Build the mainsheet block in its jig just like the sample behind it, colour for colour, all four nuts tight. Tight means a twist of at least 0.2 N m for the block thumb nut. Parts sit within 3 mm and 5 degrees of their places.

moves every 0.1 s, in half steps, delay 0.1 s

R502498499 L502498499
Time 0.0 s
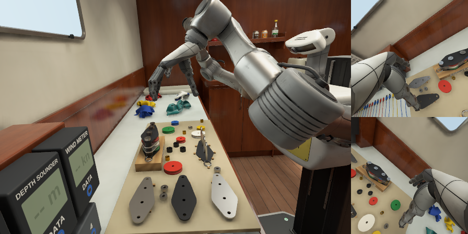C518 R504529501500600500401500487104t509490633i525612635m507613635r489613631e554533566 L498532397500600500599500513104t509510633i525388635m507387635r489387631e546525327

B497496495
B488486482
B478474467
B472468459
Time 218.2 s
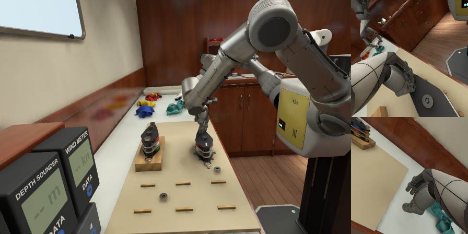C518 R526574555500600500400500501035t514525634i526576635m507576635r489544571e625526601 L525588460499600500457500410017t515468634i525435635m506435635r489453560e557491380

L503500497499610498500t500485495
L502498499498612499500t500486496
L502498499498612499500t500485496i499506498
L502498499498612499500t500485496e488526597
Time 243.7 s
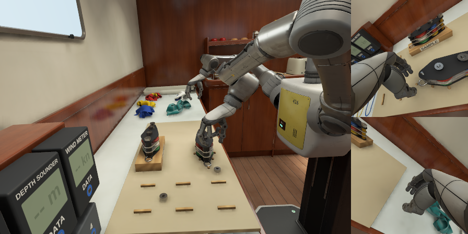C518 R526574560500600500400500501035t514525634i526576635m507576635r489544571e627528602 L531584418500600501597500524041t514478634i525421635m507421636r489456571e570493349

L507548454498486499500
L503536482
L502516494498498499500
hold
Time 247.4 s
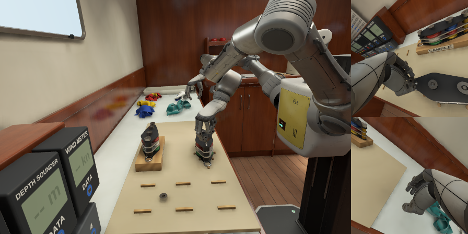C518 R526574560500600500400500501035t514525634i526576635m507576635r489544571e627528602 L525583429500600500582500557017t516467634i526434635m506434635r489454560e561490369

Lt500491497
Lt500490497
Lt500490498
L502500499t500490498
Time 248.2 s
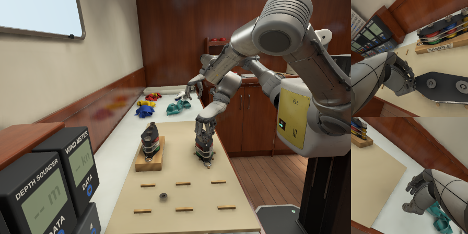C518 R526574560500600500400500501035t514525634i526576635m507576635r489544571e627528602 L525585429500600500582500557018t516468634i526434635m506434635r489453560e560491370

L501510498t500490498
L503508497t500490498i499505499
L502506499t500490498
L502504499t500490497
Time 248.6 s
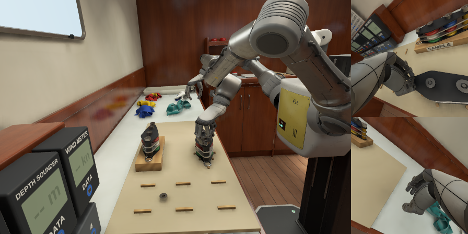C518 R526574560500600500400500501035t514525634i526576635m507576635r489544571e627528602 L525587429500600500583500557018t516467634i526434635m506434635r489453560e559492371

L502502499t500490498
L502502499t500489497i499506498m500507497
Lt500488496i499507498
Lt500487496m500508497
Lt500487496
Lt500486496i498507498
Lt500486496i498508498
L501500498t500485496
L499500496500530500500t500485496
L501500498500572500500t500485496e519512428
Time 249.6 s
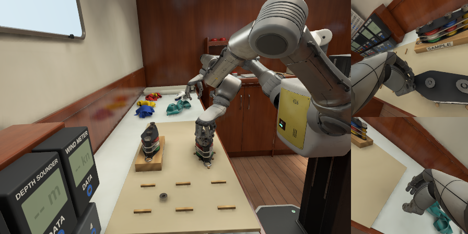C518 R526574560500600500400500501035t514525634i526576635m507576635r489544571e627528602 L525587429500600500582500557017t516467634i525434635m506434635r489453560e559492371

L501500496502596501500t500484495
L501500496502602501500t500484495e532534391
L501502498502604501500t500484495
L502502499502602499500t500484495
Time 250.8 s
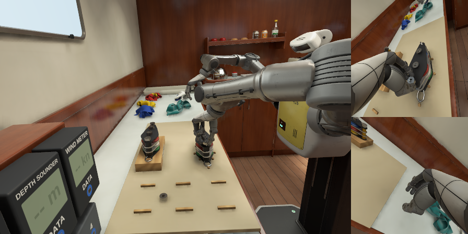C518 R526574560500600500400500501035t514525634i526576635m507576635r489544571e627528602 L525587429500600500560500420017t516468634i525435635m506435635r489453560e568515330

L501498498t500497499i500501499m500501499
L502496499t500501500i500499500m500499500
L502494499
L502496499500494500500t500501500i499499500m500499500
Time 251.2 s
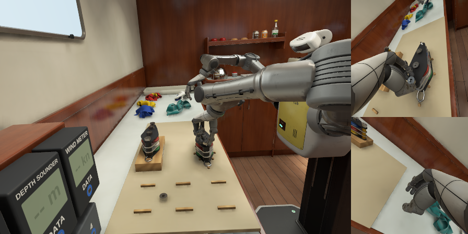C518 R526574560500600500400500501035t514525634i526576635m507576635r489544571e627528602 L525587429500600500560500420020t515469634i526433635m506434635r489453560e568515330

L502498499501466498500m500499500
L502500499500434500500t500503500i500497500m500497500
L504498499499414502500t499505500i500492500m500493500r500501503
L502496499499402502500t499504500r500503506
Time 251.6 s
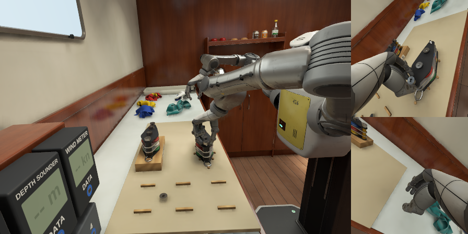C518 R526574559500600500400500501035t514525634i526576635m507576635r489544571e627528602 L525587429501600501583500444024t515471634i525431635m506431635r489453560e569510334

L500496500498396501500t500501500i500496500r500503507e464442602
L500496500498394501500t500499500r500502507
L501498498498394501500e460458620
L502498499496396501500r500500503
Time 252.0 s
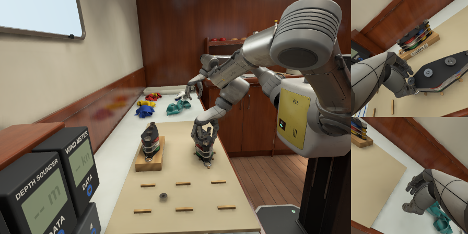C518 R526574560500600500400500501035t514525634i526576635m507576635r489544571e627528602 L525587429501600502599499516032t515473634i525425635m507426635r489456569e563498352

L503498497496394501500
L502500499498394501500r500500501e468498599
L502500499498394499500
L504498499498394499500
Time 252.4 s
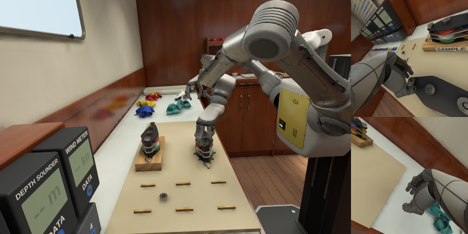C518 R526574560500600500400500501035t514525634i526576635m507576635r489544571e627528602 L525587429499600501558499581031t515473634i525426635m507426635r489456571e556494374

L505500497499396498500e472524552
L503502497499396498500
L502500499499394498500
L502498499500394500500e479530508
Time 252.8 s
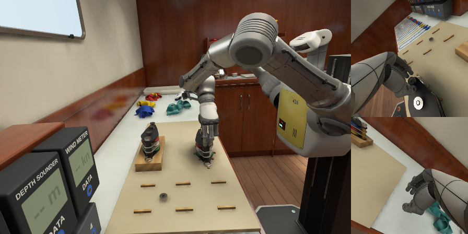C518 R526574560500600500400500501035t514525634i526576635m507576635r489544571e627528602 L525587429499600500485500599031t515473634i525426635m507426635r489456571e551498384

L502500499500394500500
L502500499501394498500
L502500499502394499500e489524466
L502500499502396501500
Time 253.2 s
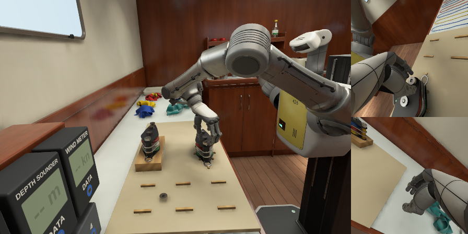C518 R526574560500600500400500501035t514525634i526576635m507576635r489544571e627528602 L525587429500600499419500559031t515473634i525426635m507426635r489456571e547504383

L502498499502396499500
L502498499502394499500e513506435
L501498496502394499500
L501498496502394501500e527512408
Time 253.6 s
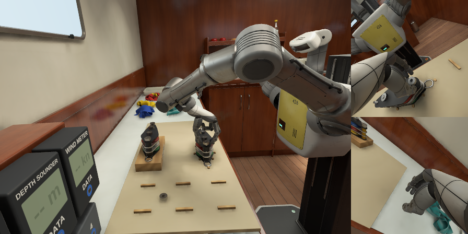C518 R526574560500600500400500501035t514525634i526576635m507576635r489544571e627528602 L525587429500600498401500485031t515473634i525426635m507426635r489456571e548506371

L501498498504394501500
L502498499504392501500e544508407
L502498499504394501500
L502498499504394501500e556494425
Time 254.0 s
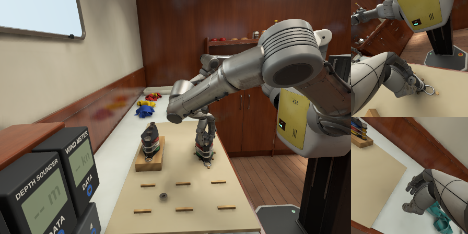C518 R526574559500600500400500501035t514525634i526576635m507576635r489544571e627528602 L525587429500600498441499420031t515473634i525426635m507426635r489456571e556506353

L501496496502394501500e555492433
L501496496502394501500e554484451
L502498499503394503500e552464480
L504498501503394503500
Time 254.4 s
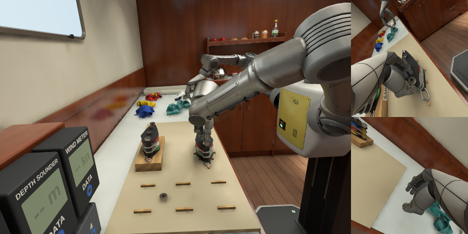C518 R526574559500600500400500501035t514525634i526576635m507576635r489544571e627528602 L525587429501600498515498401031t515473634i525426635m507426635r489456571e568503340

L504494501504420501500
L502494501501460502500
hold
hold
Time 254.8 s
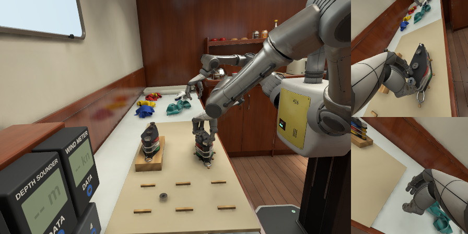C518 R527574560500600500400500501035t514525634i526576635m507576635r489544571e627528602 L525587430500600500558500419031t515473634i525426635m507426635r489456571e577488348

hold
hold
hold
L504498499
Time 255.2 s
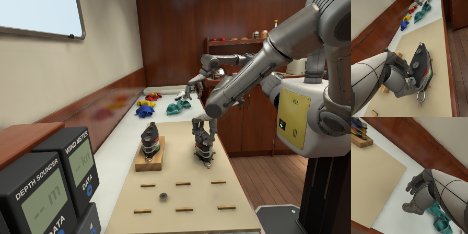C518 R526574560500600500400500501035t514525634i526576635m507576635r489544571e627528602 L525587429500600500558500419031t515473634i525426635m507426635r489456571e577487349

hold
L502498499
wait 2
Lt500498500i500501500m500502500
L503500497t501495500i500505500m500505500
Lt501492500i500508500m500508500
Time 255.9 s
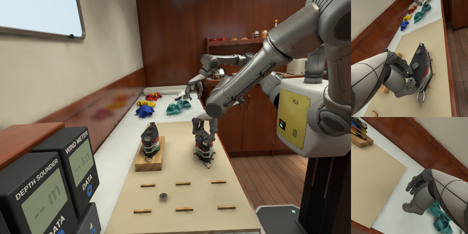C518 R526574560500600500400500501035t514525634i526576635m507576635r489544571e627528602 L525587430500600500558500419031t515473634i525426635m507426635r489456571e577487349

Lt502490500i500510500m500505500
Lt500501500i500505500m500505500
L500500500t500499500m500501500
Lt501492498i500502499m500504499
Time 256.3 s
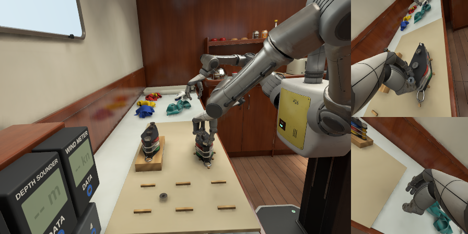C518 R526574560500600500400500501035t514525634i526576635m507576635r489544571e627528602 L525587429500600500558500419019t515468635i526434636m507432636r489456571e577487349

Lt502484495i499504498m500505497r500500497
Lt502480494i499506498m500506497
L502498499500508500500t502482495m500506497r500500497
L502500501500546500500t502483495i499507498r500500497
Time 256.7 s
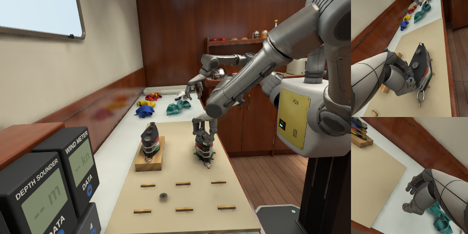C518 R526574560500600500400500501035t514525634i526576635m507576635r489544571e627528602 L525587429500600500558500419017t516468634i525435635m507434635r489456569e577487349

L502500501500588500500t502483495r500500497
L499498496502608499500t502482495i499505498r500500497
L501498498502612499500t502482495r500499497
L502498501502612499500t501484495r500499497
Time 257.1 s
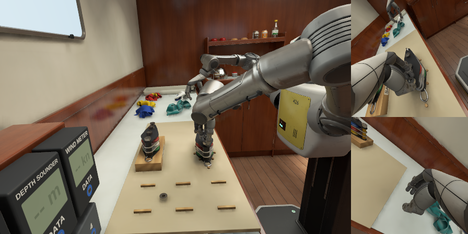C518 R526574559500600500400500501035t514525634i526576635m507576635r489544571e627528602 L525587429500600499508499400017t516467634i526435635m507434635r489456565e568507337

L502498501502614499500t501484495i499508497m500507497r500499497
L502498501501614498500t501484495e428532575
L502498501500614500500t501484495i499507498r500499498
L504498501498612499500t501484495
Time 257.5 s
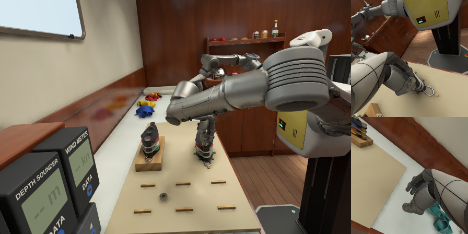C518 R526574559500600500400500501035t514525634i526576635m507576635r489544571e627528602 L525587429500600500432500427017t516467634i526435635m507433635r489455562e553518346

L504498501498614499500t501484495r500498499e450508598
L504498501498614499500t501484495
L504498501498612499500t501484495
L504498501498614501500t501484495e479492577
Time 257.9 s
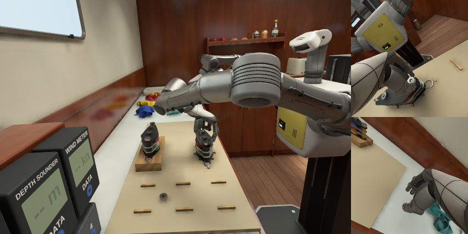C518 R526574560500600500400500501035t514525634i526576635m507576635r489544571e627528602 L525587429500600501400500501017t516467634i526435635m507434635r489453560e544520363

L504498501498614501500t501483495e498458579
L504498501498612501500t501484496e522420582
L504498499498614501500t501484496e530420567
L503498497498614501500t501484496
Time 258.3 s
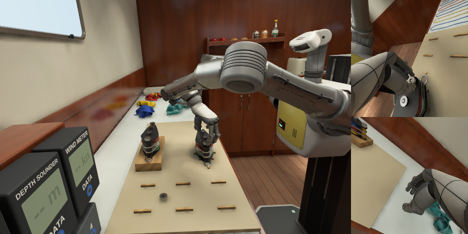C518 R526574560500600500400500501035t514525634i526576635m507576635r489544571e627528602 L525587429500600501434499575017t516467634i526434635m507434635r489453560e543511378

L503498497498614499500t501484495e521466508
L503498497498612499500t502484495
L502500499499612502500t502484495
L502500499499614502500t502484495e524478455
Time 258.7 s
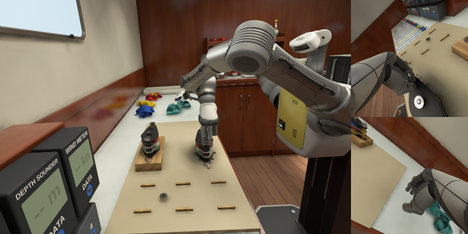C518 R526574560500600500400500501035t514525634i526576635m507576635r489544571e627528602 L525587429501600500511500599017t516467634i526434635m507434635r489453560e549502381

L503498497500614500500t502484495
L502498499500614500500t502484495
L501500498502614501500t502484495
L501500496502614501500t502484495
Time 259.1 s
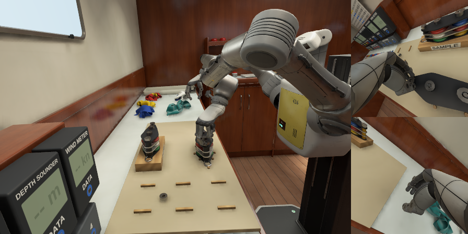C518 R526574560500600500400500501035t514525634i526576635m507576635r489544571e627528602 L525587429501600500581499559017t516467634i526434635m507433635r489453560e554499367

L503500497501612502500t502484495
L502500499501610502500t502484495
L502500499502610501500t502484495
L502500499502602499500t502484495e533558416
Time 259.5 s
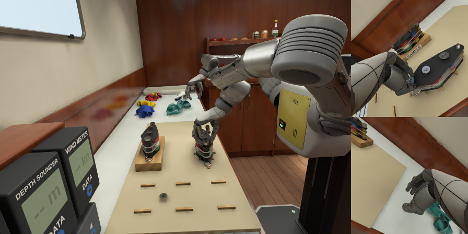C518 R526574560500600500400500501035t514525634i526576635m507576635r489544571e627528602 L525587429500600499598499480017t516467634i526434635m507434635r489453560e562507343

L502500499502594499500t502484495
L501498498504574499500t502484496i498508498
L499498498506538502500t502484496
L500500500504512501500t502484495i498508497
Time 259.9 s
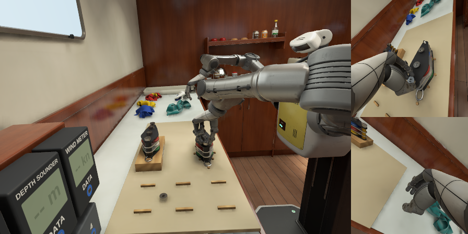C518 R526574560500600500400500501035t514525634i526576635m507576635r489544571e627528602 L525587429501600498564498423017t516467634i526434635m507433635r489453560e567518330

hold
hold
L501498498t501490497i499504499m500504499
L501496498t500498500i500501500m500501500
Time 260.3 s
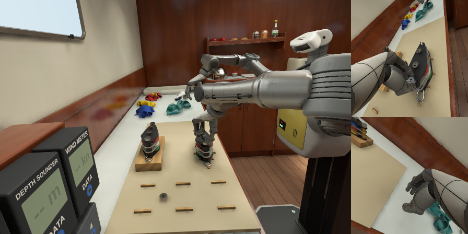C518 R526574560500600500400500501035t514525634i526576635m507576635r489544571e627528602 L525587429500600500560500420017t516467634i525435635m507434635r489453560e567520329

Lt500501500i500499500m500499500
L501498498500494500500
L502500499500464500500i500499500m500499500
L504500499500430500500t500500499i500499500m500498500
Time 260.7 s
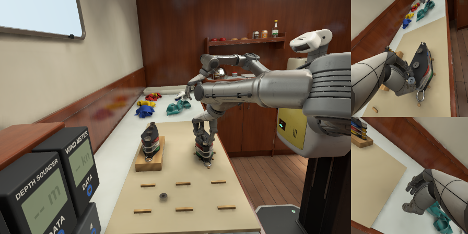C518 R526574560500600500400500501035t514525634i526576635m507576635r489544571e627528602 L525587429501600500564500423021t515469635i526433635m507433635r489453560e567520329

L504496501500408500500t499504500i500496500m500496500
L500496500499396502500t499506500i500492500m500493500r500502504
L501496498498390501500t499504500r500501505
L501498498498388501500t500501500i500497500m500497500r500501506e450452619
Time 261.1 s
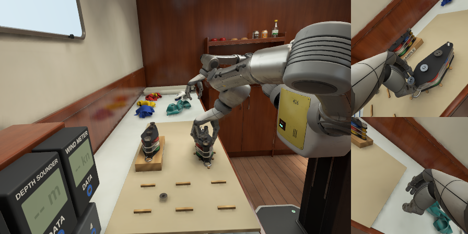C518 R526574560500600500400500501035t514525634i526576635m507576635r489544571e627528602 L525587429501600501598499482030t515473634i526427635m507427635r489454562e564509340

L502498499498386501500r500501506
L502498499496386501500r500501505
L502498499496388501500r500502504e461492611
L502500499496388501500
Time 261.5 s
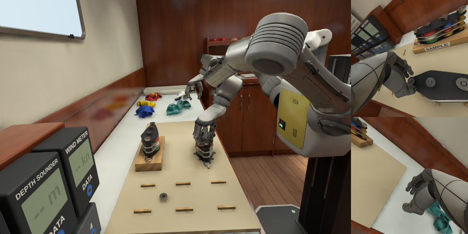C518 R526574560500600500400500501035t514525634i526576635m507576635r489544571e627528602 L525587429500600502579499561032t515473634i526426635m507425635r489456569e554502362

L504500499496388499500
L505500497499388498500e481504570
L503500497498388499500e490500555
L504498499498386499500
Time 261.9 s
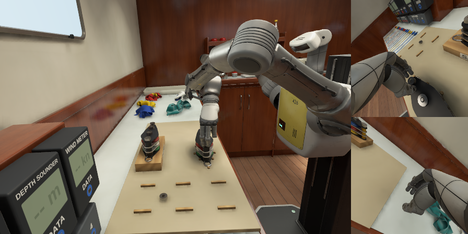C518 R526574560500600500400500501035t514525634i526576635m507576635r489544571e627528602 L525587429499600500508500600032t515473634i526426635m507425635r489457571e549502379

L504498501501388498500e480530511
L501500498501388498500
L501500498500388500500
L502500499502386501500e493522460
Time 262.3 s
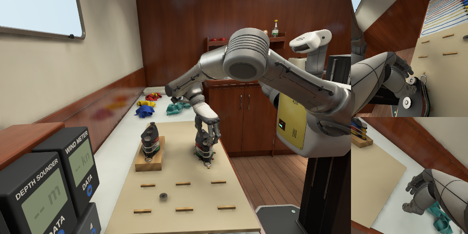C518 R526574560500600500400500501035t514525634i526576635m507576635r489544571e627528602 L525587429500600499432500573032t515473634i526426635m507425635r489457571e546507382

L502498499502386499500
L503498497502388499500
L503500497502388499500
L502498499502388499500
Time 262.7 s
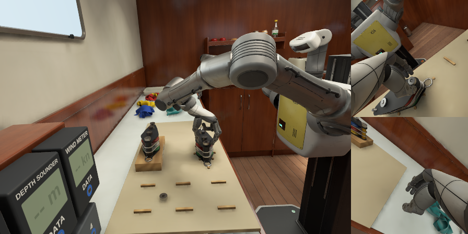C518 R526574560500600500400500501035t514525634i526576635m507576635r489544571e627528602 L525587429500600498400500499032t515473634i526426635m507425635r489457571e546510371

L501498498504388501500
L501498498504386501500
L502498499504386501500
L502498499504386501500
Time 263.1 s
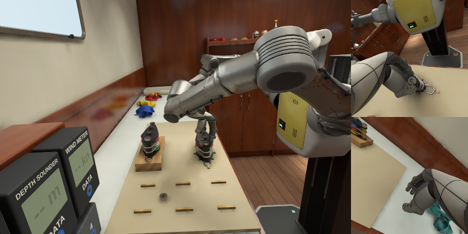C518 R526574560500600500400500501035t514525634i526576635m507576635r489544571e627528602 L525587429500600498434499425032t515473634i526426635m507425635r489457571e554509353

L502496499504388501500
L501496496502388501500e562474452
L503498497502386501500e555462475
L502498501503388503500
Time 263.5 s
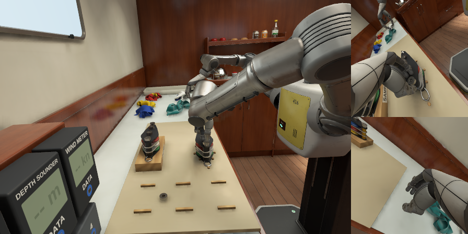C518 R526574560500600500400500501035t514525634i526576635m507576635r489544571e627528602 L525588429501600498511498401032t515473634i526426635m507425635r489457571e568503341

L503494503503414503500
L504494501501456502500
hold
hold
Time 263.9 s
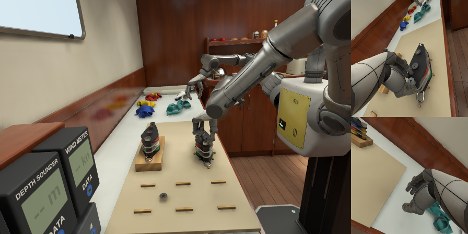C518 R527574560500600500400500501035t514525634i526576635m507576635r489544571e627528602 L525587430501600500558500419032t515473634i526426635m507425635r489457571e577487349

hold
hold
Lt500498500i500501500m500501500
L502500499t501495500i500505500m500505500
